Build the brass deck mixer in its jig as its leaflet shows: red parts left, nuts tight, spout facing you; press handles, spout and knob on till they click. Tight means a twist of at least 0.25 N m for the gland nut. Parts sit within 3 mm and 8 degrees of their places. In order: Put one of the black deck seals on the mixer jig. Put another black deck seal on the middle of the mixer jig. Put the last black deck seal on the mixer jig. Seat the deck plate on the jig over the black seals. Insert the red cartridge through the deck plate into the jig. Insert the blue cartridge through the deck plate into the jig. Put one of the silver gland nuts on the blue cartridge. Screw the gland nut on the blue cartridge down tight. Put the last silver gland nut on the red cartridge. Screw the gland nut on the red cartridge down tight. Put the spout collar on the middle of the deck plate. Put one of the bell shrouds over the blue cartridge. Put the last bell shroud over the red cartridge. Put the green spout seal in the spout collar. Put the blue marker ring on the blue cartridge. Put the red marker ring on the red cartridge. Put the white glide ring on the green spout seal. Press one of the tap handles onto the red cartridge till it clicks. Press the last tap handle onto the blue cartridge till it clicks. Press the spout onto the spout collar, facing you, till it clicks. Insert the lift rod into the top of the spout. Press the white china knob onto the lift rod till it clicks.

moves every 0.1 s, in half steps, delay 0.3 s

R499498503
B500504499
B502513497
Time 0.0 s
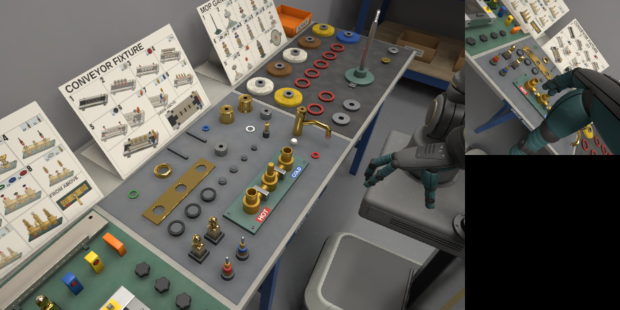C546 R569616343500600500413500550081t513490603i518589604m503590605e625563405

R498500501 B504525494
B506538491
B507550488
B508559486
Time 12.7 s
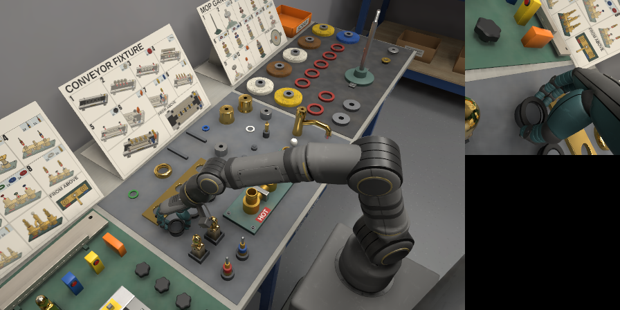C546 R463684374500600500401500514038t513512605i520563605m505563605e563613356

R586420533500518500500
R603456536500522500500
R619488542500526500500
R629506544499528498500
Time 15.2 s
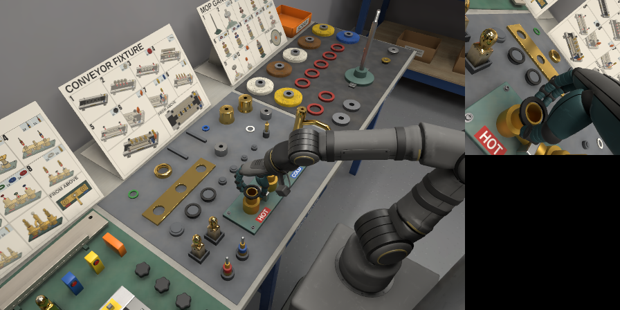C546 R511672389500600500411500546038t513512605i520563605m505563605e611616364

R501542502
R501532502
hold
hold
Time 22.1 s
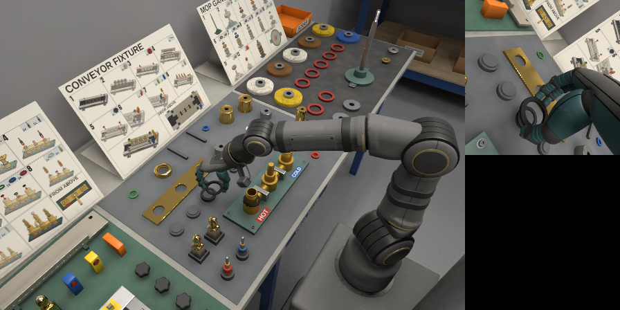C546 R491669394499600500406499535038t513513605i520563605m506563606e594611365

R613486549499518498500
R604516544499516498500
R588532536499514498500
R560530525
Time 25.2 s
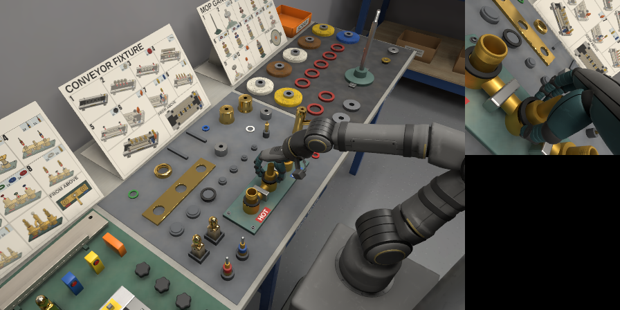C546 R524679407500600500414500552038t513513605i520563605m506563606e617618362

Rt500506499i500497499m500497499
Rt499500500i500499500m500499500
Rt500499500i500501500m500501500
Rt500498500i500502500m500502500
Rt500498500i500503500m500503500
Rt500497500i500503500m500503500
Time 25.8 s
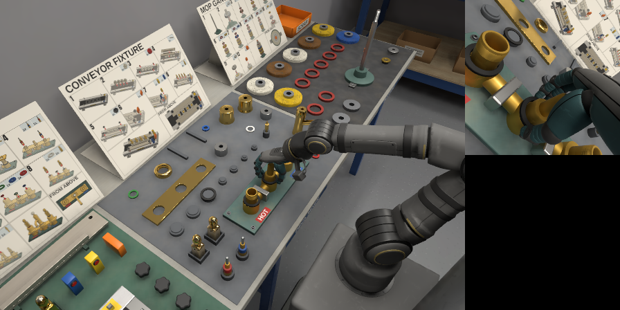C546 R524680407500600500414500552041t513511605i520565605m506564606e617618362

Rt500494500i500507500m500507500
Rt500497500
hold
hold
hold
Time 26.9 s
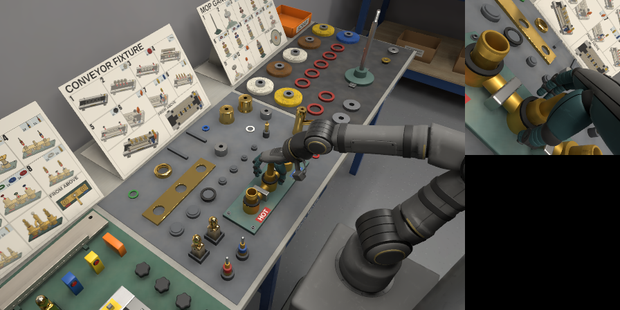C546 R524678407500600500414500552054t513506605i520573605m506573606e618619363

R437420488500492500500
R418470485500492500500
R401518482500490500500
R391556480500490500500
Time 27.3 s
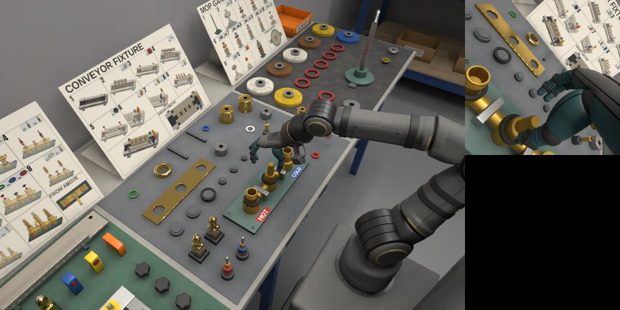C546 R519662406500600500413500550056t513505605i520573605m506574606e614617365

R386576478500488500500
R386588478498488501500
R389592479499488503500
R402588484501490502500
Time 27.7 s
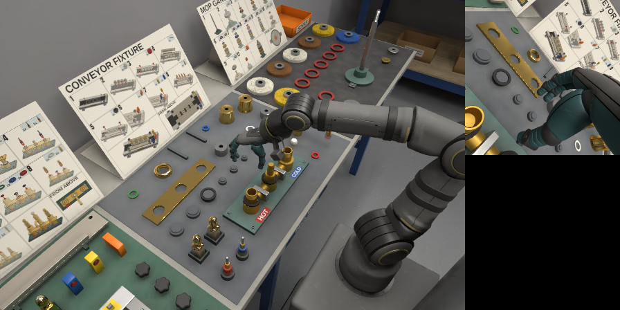C546 R504664403501600500411500545056t513505605i520573605m506574606e599612366

R419576487502492504500
R446552494
R471528498
hold
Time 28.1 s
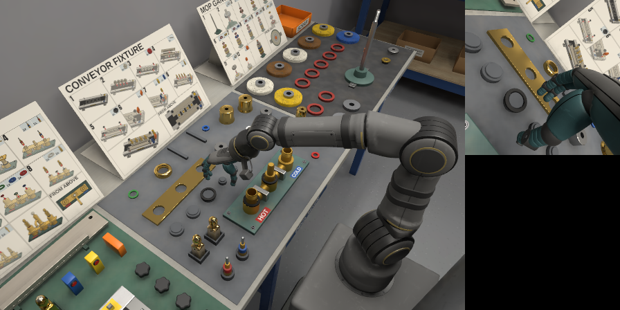C546 R487677400501600500408501540056t513505605i520573605m506574606e580610363

hold
hold
hold
R499512503
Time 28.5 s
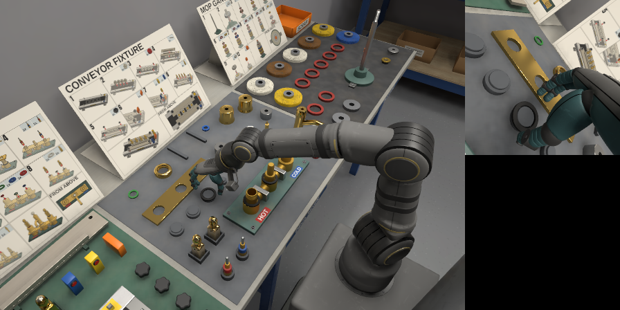C546 R482682399500600500408500538056t513505605i520573605m506574606e575610361

R499522503499498498500
R499532503
R499532503
R502526504500500500500
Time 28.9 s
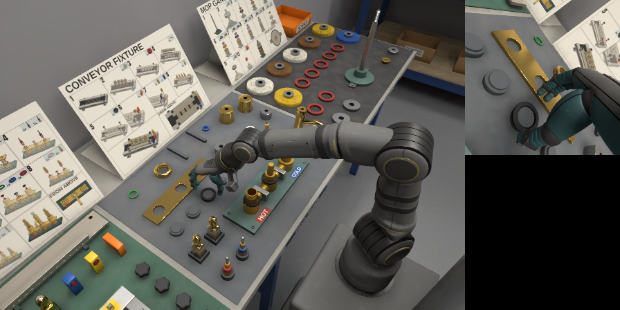C546 R482684400500600500408500538056t513505605i520573605m506574606e574610361

hold
R501506502
Rt500502500i500497500m500497500
Rt500508500i500492500m500492500
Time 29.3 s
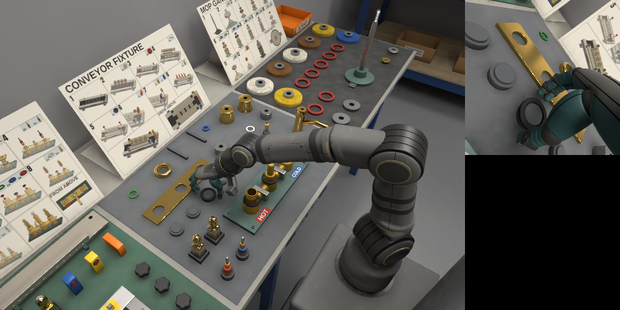C546 R482688400500600500407500538056t513505605i520573605m506574606e572610360

Rt500511500i500488500m500488500
Rt500511500i500493500m500489500
Rt500504500i500495500m500494500
Rt500501500i499499500m500499499
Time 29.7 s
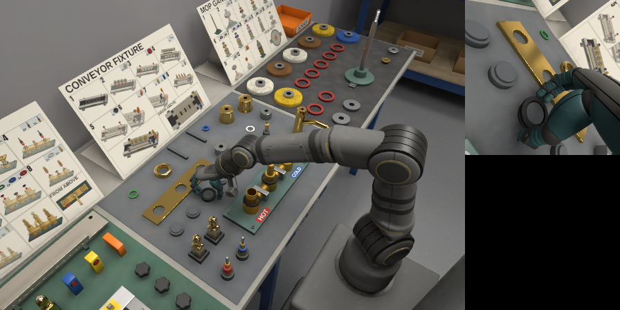C546 R482688400500600500407500538044t513511605i520567605m506567606e572611360

Rt501506499i499497499m500498498
Rt501511498i499495499m500496498
hold
Rt500512498i500494499m500494499
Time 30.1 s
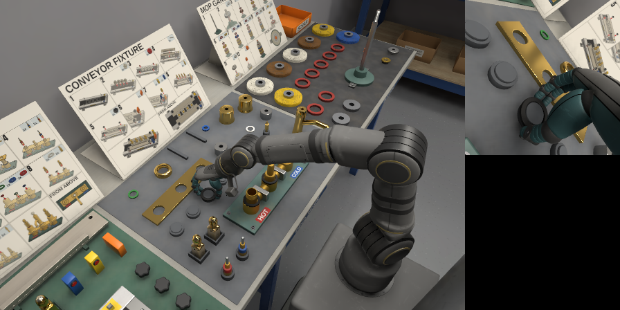C546 R482688400500600500407500538040t513512605i520564605m506565605e572611360

hold
hold
R504474503t501511499
R510446507500502500500
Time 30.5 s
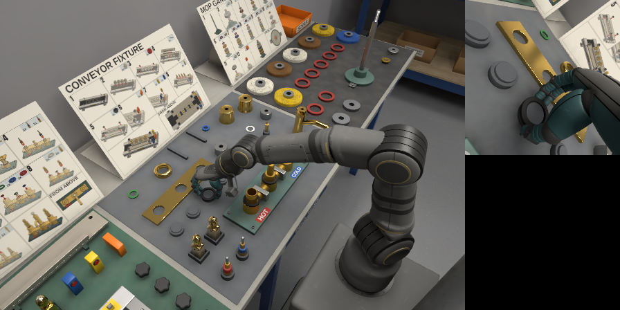C546 R482688400500600500407500538038t513513604i521563605m506564605e572611360

R534424517500504500500
R563416530500508500500
R587416543500510500500
R601416550500510500500e618508535
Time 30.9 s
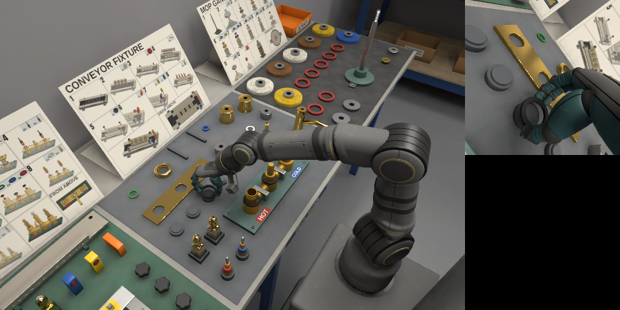C546 R483682400500600500408500538038t512513605i521563605m506564605e576610361

R606418552499512498500e615516528
R609418553499512498500
R611420554499512498500
R610424552499512498500
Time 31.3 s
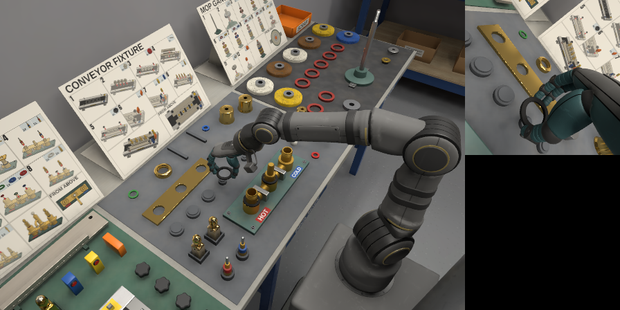C546 R497669407499600500410499543038t513513605i521563605m506564605e593610367

R606450552499512498500
R600486548501510497500
R600528548501510497500
R600556548502510499500
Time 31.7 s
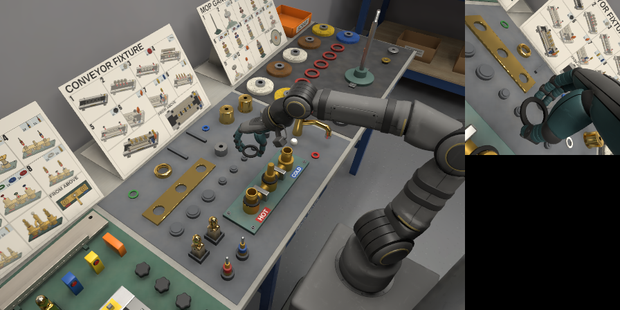C546 R515658415499600500413500549038t513513605i521563605m506564605e608615367

R594566545500510500500
R580562538500510500500e548528489
R551542525e531518495
Re515510500
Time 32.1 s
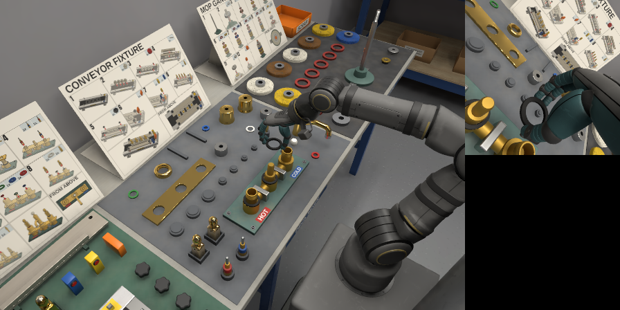C546 R530663422499600500416499554038t513513605i521563605m506564605e618619365

R510508507
R502502504499500498500
hold
R498500501
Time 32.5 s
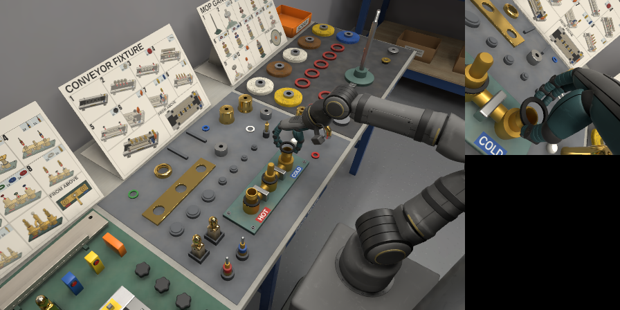C546 R537669425499600500417499556038t513513605i521563605m506564605e622621364

hold
R498504501
R498506501
R498510501
R498510501
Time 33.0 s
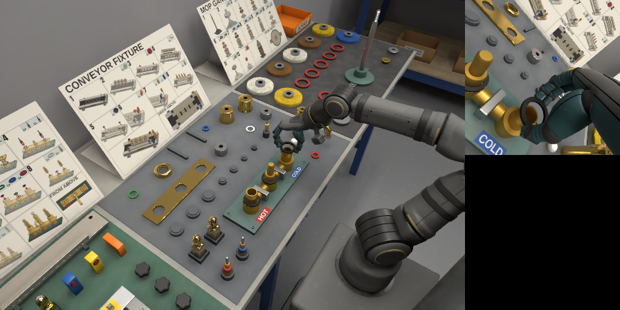C546 R537669425500600500417500556038t513513605i521563605m506564605e621621364

R500512500
R501512502
R501514502
R498516501
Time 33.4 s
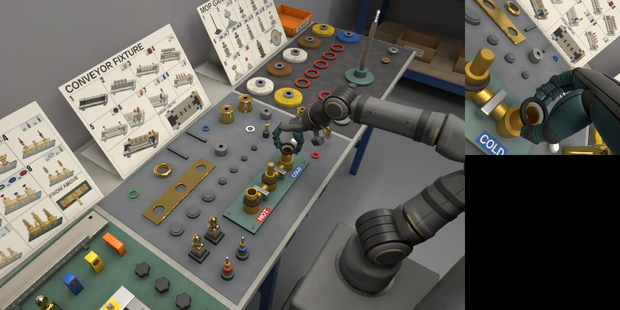C546 R537670425500600500417500556038t513513605i521563605m506564605e621621364

R498524501
R498534501
R498540501
R500542500
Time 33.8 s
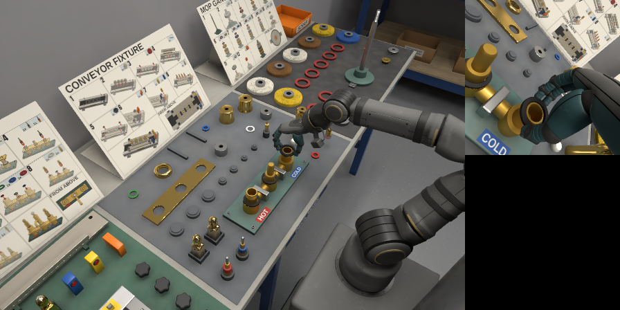C546 R537672425500600500417500556038t513513605i521563605m506564605e621621364

R498530501
hold
hold
R501502502
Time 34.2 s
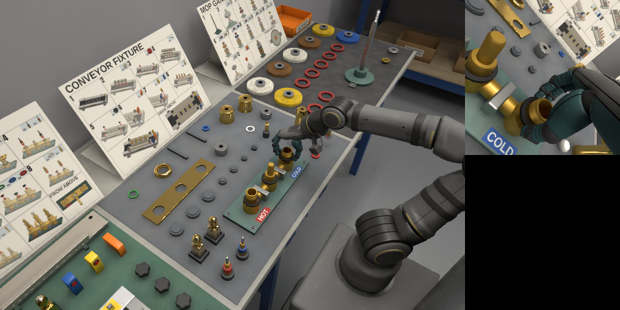C546 R537678425500600500417500556038t513513605i521563605m506564605e620621364

hold
hold
hold
hold
Rt501506500i499497500m500497500
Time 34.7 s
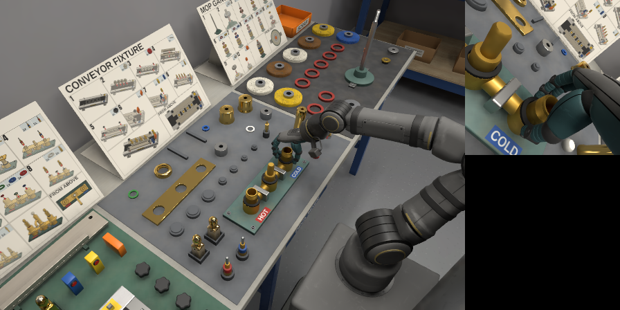C546 R537680425500600500417500556038t513513605i521563605m506564605e620621364

Rt499500500i500499500m500499500
Rt500499500i500501500m500501500
Rt500498500i500502500m500502500
Rt500498500i500502500m500503500
Rt500497500i500503500m500503500
R498500501t500495500i500506500m500506500
hold
Ri499504500
Rt500499500
hold
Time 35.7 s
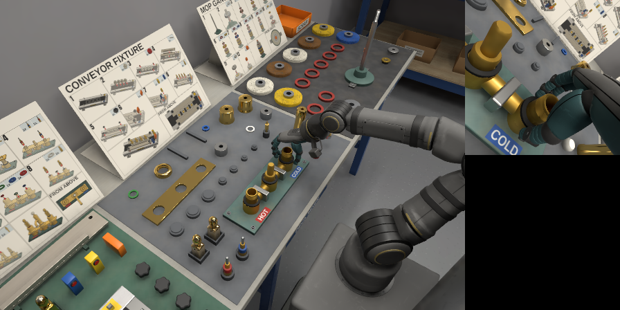C546 R537680425500600500417500556049t513508605i521569605m506570605e620621364

Ri500501500
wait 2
R498472501t500494500i500506500m499506500
R491442500
R471412494
R442398485m500502500
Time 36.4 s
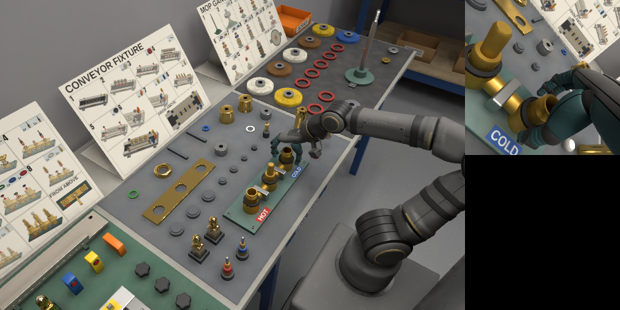C546 R537679425500600500417500556055t512505605i520573605m506573605e620621364

R417404477
R399418472498500501500
R384452468
R371488465e406466511
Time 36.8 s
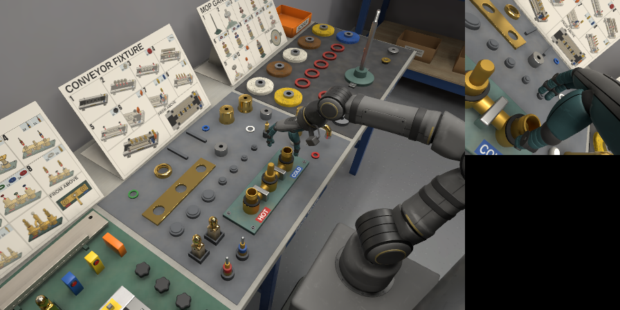C546 R530665423500600500417500556065t512500605i520578605m505578605e616618365

R366522463499500503500
R364542464
R367556465
R369562466499502503500
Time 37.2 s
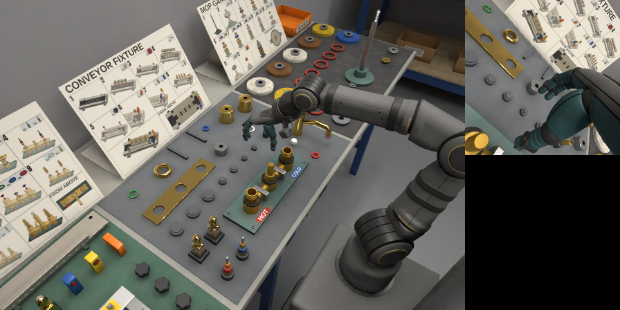C546 R512660418500600499417501556065t512500605i520578605m505578605e602613367

R371566465
R372566467
R372566467500500504500
R373566469
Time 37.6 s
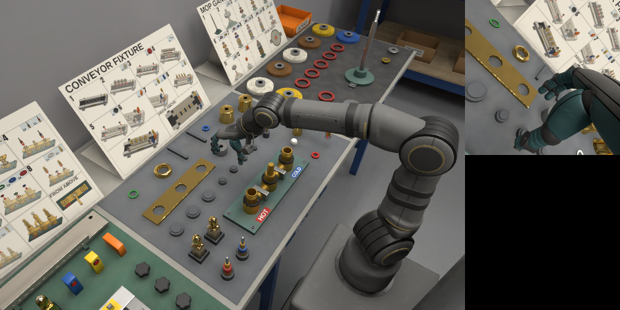C546 R491669413500600498417501556065t512500605i520578605m505578605e582610364

R385562472
R403552477499502503500
R436536486
R465520492
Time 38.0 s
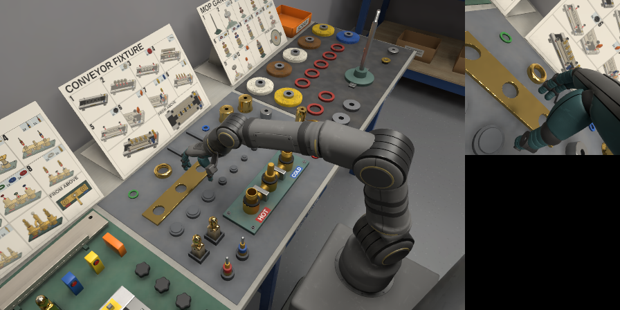C546 R471679408499600498417500556065t512500605i520578605m505578605e561614358

hold
hold
hold
hold
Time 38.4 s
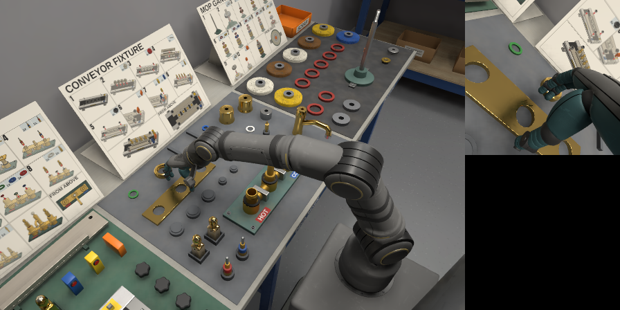C546 R463683406498600498418500557065t512500605i520578605m505578605e553617357

hold
hold
R502498504
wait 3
R502516504
R502532504
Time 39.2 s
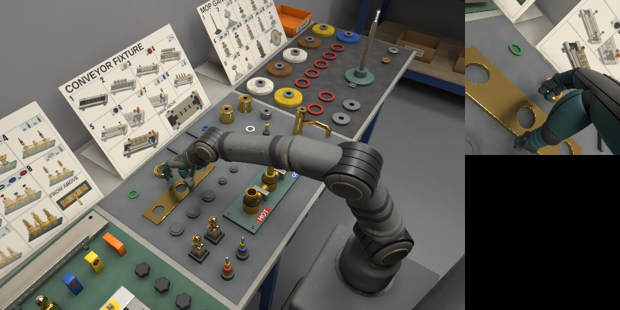C546 R463683406498600498418500557065t512500605i520578605m505578605e553617357

R502548504
R500550504
R501538502
hold
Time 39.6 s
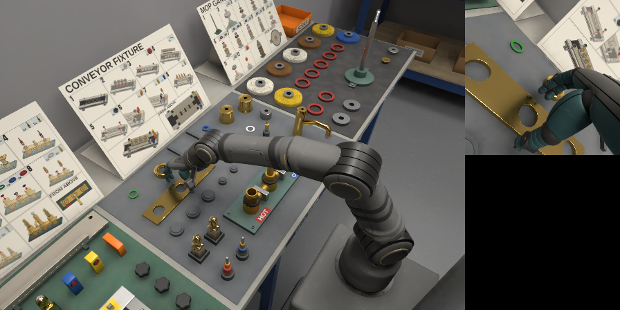C546 R463687406498600498418500557065t512500605i520578605m505578605e552618357

Rt500501500i500497500m500497500
Rt500503500i500495500m500495500
Ri500495500
Rt500504500i500495500
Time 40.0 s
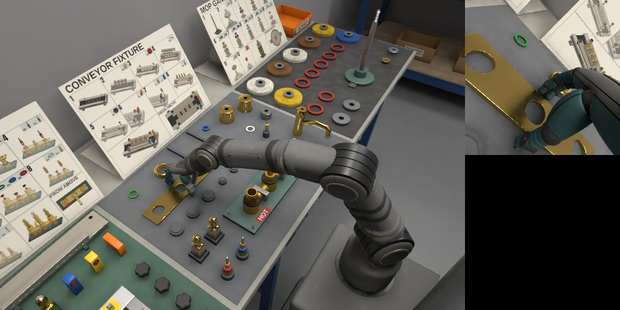C546 R463690406497600498418499557065t512500605i520577605m505577605e551618357

Rt500505500i500495500m500495501
Ri500499500
Rt500506500m500499501
Rt500507500
hold
Rt500507500
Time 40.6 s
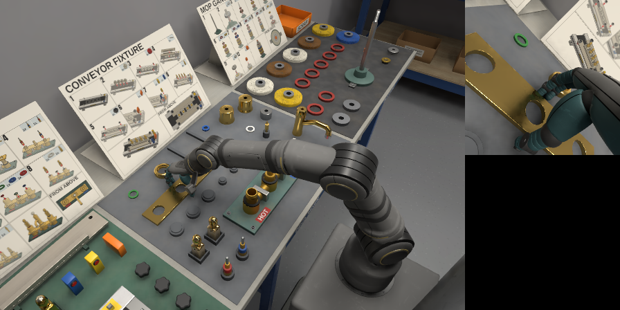C546 R463690406497600498418499557063t512500604i520573605m505577605e551618357

Rt500508500i500499500m500499500
hold
Ri500499500
Rm500499501
R499514503500500500500i500499500
Rt501510501i500496500m500495501
Rt501526499i499488500m500488500
Rt503540493i498481498m500481498
Rt503544490i498480497m499479497
Rt504542489i499479497m499483497
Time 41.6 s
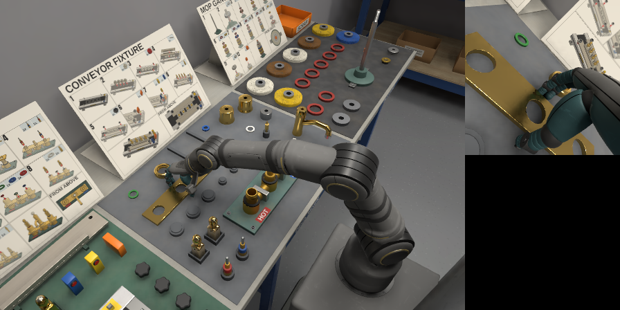C546 R463690406497600498418499557062t513501604i520573605m505578605e551618357

Rt504542487i499479496m499484496
Rt504543487i499478496m500482496
hold
Ri498478496
R498514501
R498510501
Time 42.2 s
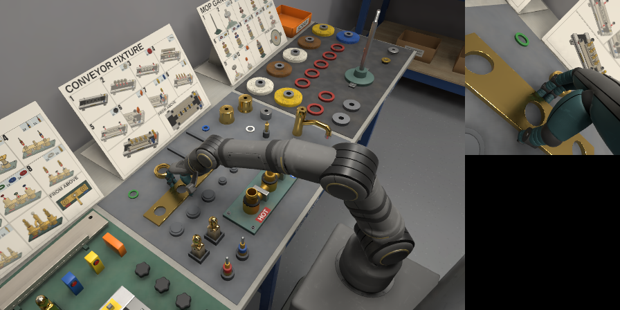C546 R463690406498600498418500557050t513506605i520569605m506569604e551618357

R501484502
R510454502
R538424502
R572398504
R606392506501502502500
R626402505
